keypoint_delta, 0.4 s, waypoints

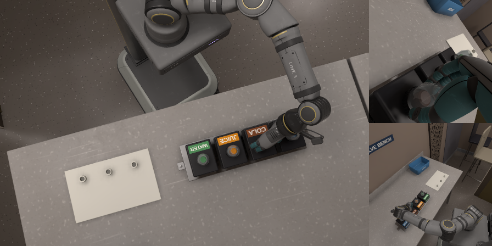R 241 1005 78, 0 100 0, -86 0 -51, 34, tips 15 14 105, 18 61 105, 4 61 105. Base. Camera 1094, 0 99 14, 100 0 0

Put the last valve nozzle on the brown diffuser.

R501501500463499540539500461t498494500i500508500m500508500 B500500500
